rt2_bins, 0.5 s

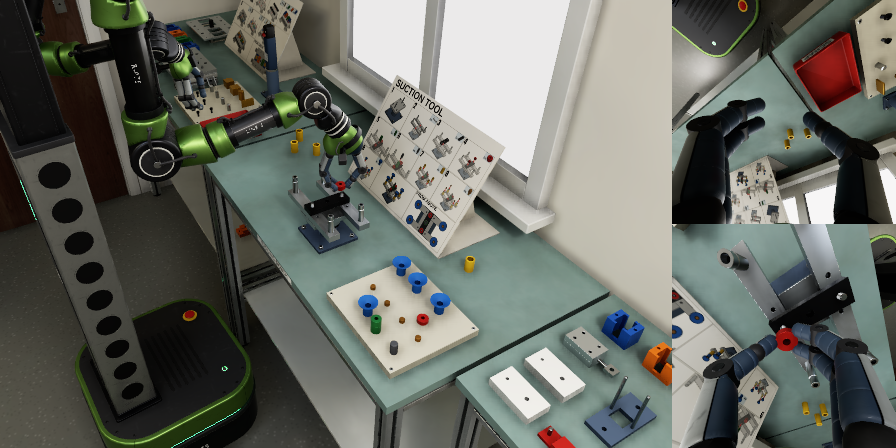R 453 -337 143, -2 2 -100, -86 50 2, 15, tips 0 -15 145, 12 17 146, -12 16 146. L 319 164 188, 26 -6 -96, 68 72 14, 42, tips 0 30 145, 12 -29 146, -12 -29 146. Base. Camera -211 -1302 970, 43 64 -63, 83 -56 -1

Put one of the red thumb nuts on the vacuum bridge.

0 130 128 119 129 127 128 255 128 128 128 128 128 128 128 128 128 128 128 128 128 128 128 170 128 128 128 128 128 128 128 128 128 128 128 128
